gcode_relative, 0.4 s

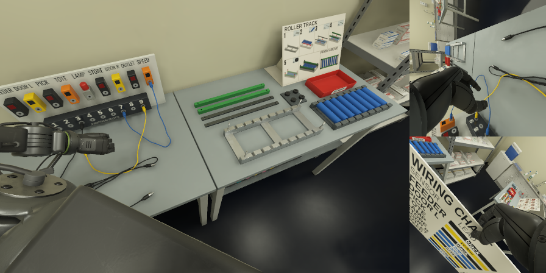R 287 -726 1273, -16 11 -98, 83 -52 -19, 0, tips 12 34 104, 17 44 105, 4 43 104, -10 41 102, -23 41 92. L 284 460 1016, 43 37 -82, -41 89 19, 14, tips 12 -21 104, 13 -58 106, 6 -37 63, -9 -34 56, -18 -33 51. Base. Head 23 54. Camera 118 27 1532, 53 23 -81, 39 -92 0

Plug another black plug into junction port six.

T2 G91 G1 X-2.8 Y24.0 Z-15.4 A3.4 B5.0 C20.8 S14.1
